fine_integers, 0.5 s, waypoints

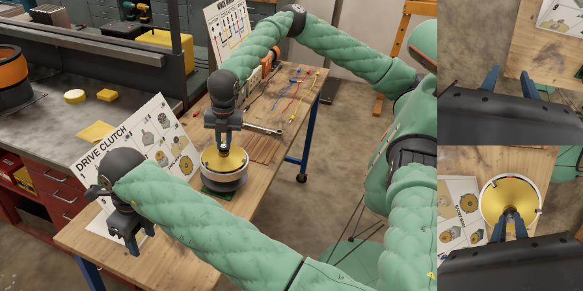R 614 304 170, 0 0 -100, -96 -28 0, 18. L 612 724 198, 0 0 -100, 0 -100 0, 46. Base. Camera 254 1045 807, 36 -70 -61, -90 -44 -2
61360,30367,17017,-25125,18857,83,1825,61173,72391,19788,31400,33,30,4613,0,0,0

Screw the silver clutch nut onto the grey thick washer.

61291,30254,16946,-11911,29045,73,26,61174,72380,19785,31396,33,31,4613,-1,-8,-5
